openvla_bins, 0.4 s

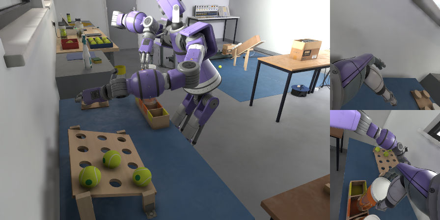R -88 -234 1211, -1 89 46, -27 44 -86, 74, tips 15 3 124, 24 92 125, 6 92 125, -10 43 55. L -341 -58 1046, -33 12 94, 92 -17 35, 94, tips 15 8 124, 24 -101 125, 7 -102 125, -10 -40 66. Base. Camera 668, 0 -89 -46

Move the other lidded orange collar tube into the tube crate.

139 126 133 128 126 126 157 128 129 127 128 128 128 128 127 128 128 128 128 128 128 128 128 128 128 251 128 128 128 128 128 128 128 128 128 128 128 128 128 128 128
